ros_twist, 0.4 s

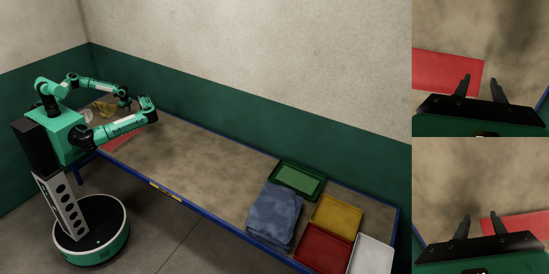R 667 -116 128, 0 0 -100, -100 0 0, 48. L 669 114 126, 0 0 -100, 100 0 0, 48. Base. Camera -594 -1562 1470, 64 44 -63, 57 -82 0

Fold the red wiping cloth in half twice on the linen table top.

right_twist: {linear: {x: 0.005, y: -0.002, z: -0.004}, angular: {x: 0.00, y: 0.00, z: 0.00}}
right_gripper: {position: 0.048}
left_twist: {linear: {x: 0.005, y: -0.002, z: -0.003}, angular: {x: 0.00, y: 0.01, z: 0.00}}
left_gripper: {position: 0.048}
cmd_vel: {linear: {x: -0.041, y: 0.010}, angular: {z: 0.002}}
